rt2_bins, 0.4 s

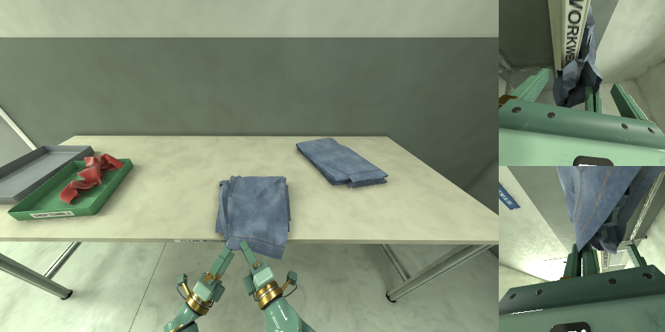R 429 16 833, 88 48 5, 6 0 -100, 5. L 423 67 797, 79 -53 29, -34 1 94, 108. Base. Head 0 37. Camera 172 0 1339, 80 0 -60, 0 -100 0

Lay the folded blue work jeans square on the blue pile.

0 128 128 128 128 128 128 240 135 123 128 128 128 128 4 128 128 128 128 128
